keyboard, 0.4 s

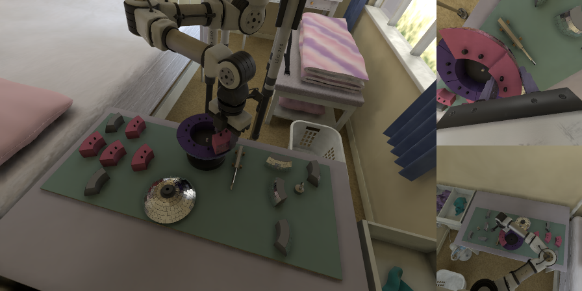R 52 449 402, -1 100 0, 72 1 -70, 44. Base. Camera 604, 5 76 64, 100 -7 0

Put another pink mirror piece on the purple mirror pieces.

> d1 f4 s1 x3
